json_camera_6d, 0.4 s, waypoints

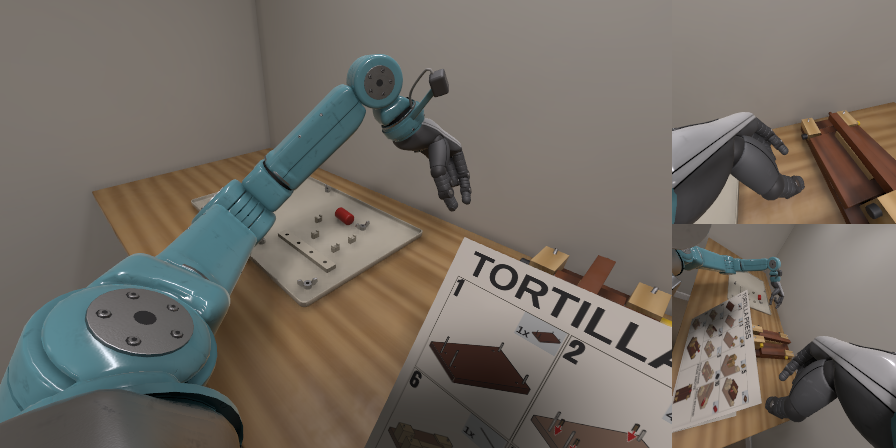R 360 80 -84, 0 86 52, 0 -52 86, 17, tips 15 24 124, 15 69 125, 7 44 74. L 194 -40 501, 32 95 0, -67 22 -71, 23, tips 15 -20 124, 15 -73 126, 6 -43 74. Base. Head 60 31. Camera 409, 0 -86 -52
{"right": {"position": [0.360, 0.080, -0.084], "rotation": [-1.000, 0.001, 0.000, 0.000, -0.518, 0.855], "gripper": 0.017, "thumb": [0.015, 0.024, 0.124], "index": [0.015, 0.069, 0.125], "middle": [0.007, 0.044, 0.074]}, "left": {"position": [0.194, -0.040, 0.501], "rotation": [0.672, -0.233, -0.704, -0.667, 0.224, -0.711], "gripper": 0.023, "thumb": [0.015, -0.020, 0.124], "index": [0.015, -0.073, 0.126], "middle": [0.006, -0.043, 0.074]}, "base": [0.000, 0.000, 0.000], "head": [1.048, 0.545]}

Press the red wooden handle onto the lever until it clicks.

{"right": {"position": [0.361, 0.080, -0.083], "rotation": [-1.000, 0.001, 0.000, -0.001, -0.517, 0.856], "gripper": 0.017, "thumb": [0.015, 0.024, 0.124], "index": [0.015, 0.070, 0.125], "middle": [0.007, 0.044, 0.074]}, "left": {"position": [0.194, -0.040, 0.502], "rotation": [0.671, -0.234, -0.704, -0.667, 0.224, -0.711], "gripper": 0.023, "thumb": [0.015, -0.020, 0.124], "index": [0.015, -0.073, 0.126], "middle": [0.006, -0.043, 0.075]}, "base": [-0.015, 0.100, -0.164], "head": [1.048, 0.545]}
